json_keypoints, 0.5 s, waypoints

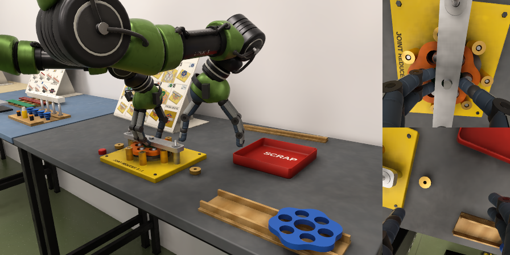R 435 -195 961, 0 1 -100, 42 -91 -1, 123, tips 0 -71 146, 12 69 146, -12 69 147. L 434 22 918, 0 0 -100, 100 0 0, 32, tips 0 26 146, 12 -23 147, -12 -23 147. Base. Camera -124 -647 1202, 71 65 -29, 67 -74 -4
{"right": {"points": [434.8, -196.0, 1081.4, 404.5, -130.6, 961.8, 464.9, -260.1, 961.1], "thumb": [0.0, -70.8, 145.5], "index": [11.5, 69.1, 146.5], "middle": [-11.5, 69.2, 146.6]}, "left": {"points": [434.5, 22.3, 1038.5, 460.5, 21.8, 918.5, 408.4, 21.9, 918.5], "thumb": [0.0, 26.2, 145.7], "index": [11.5, -23.0, 146.8], "middle": [-11.5, -23.0, 146.8]}, "base": [0.0, 0.0, 0.000]}

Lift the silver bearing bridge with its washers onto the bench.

{"right": {"points": [434.3, -195.9, 1081.6, 404.1, -130.6, 962.0, 464.4, -259.9, 961.2], "thumb": [0.0, -70.3, 145.5], "index": [11.5, 69.7, 146.2], "middle": [-11.5, 69.8, 146.3]}, "left": {"points": [435.4, 21.0, 1052.1, 452.1, 21.9, 932.0, 417.8, 21.9, 932.2], "thumb": [0.0, 10.2, 140.5], "index": [11.5, -12.6, 143.4], "middle": [-11.5, -12.6, 143.4]}, "base": [0.2, -0.1, 0.000]}
